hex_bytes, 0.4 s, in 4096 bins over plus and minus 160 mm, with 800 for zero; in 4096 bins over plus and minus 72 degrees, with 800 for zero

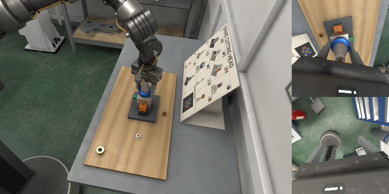R -355 412 -127, 0 100 0, -35 0 -94, 110. L 26 586 557, 0 100 0, -83 0 55, 58. Camera 719, 3 75 66, 100 -5 0

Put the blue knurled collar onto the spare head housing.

800800800800800800000800800800800800800616
